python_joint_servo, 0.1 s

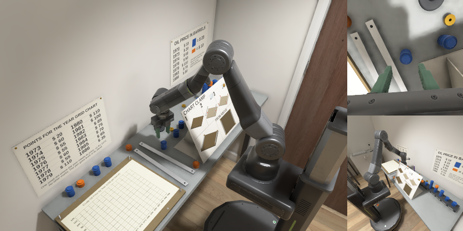R joints -20 43 87 0 50 35, 554 111 97, 0 0 -100, -26 -97 0, 50. Torso joints 455. Base. Camera -81 882 1011, 46 -63 -62, -80 -60 1
arm.servo_j([-0.351, 0.754, 1.518, -0.002, 0.872, 0.614])
arm.gripper.move(0.050)
torso.move(0.455)
base.move(0.000, 0.000, 0.000)

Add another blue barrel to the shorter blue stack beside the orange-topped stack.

arm.servo_j([-0.352, 0.801, 1.532, 0.002, 0.807, 0.613])
